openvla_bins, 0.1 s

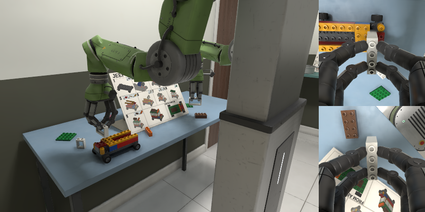R 184 -42 1047, 1 95 32, -4 32 -95, 10, tips 19 -13 146, 18 13 146, -18 14 146, -18 -12 146. L -203 64 718, -3 96 29, -72 18 -67, 10, tips 18 13 146, 18 -13 145, -18 -13 146, -18 13 146. Base. Camera 413, 0 -95 -31

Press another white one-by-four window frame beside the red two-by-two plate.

128 128 128 128 128 128 0 128 128 128 128 128 128 128 128 128 128 128 128 128 128 128 128 128 128 0 128 128 128 128 128 128 128 128 128 128 128 128 128 128 128
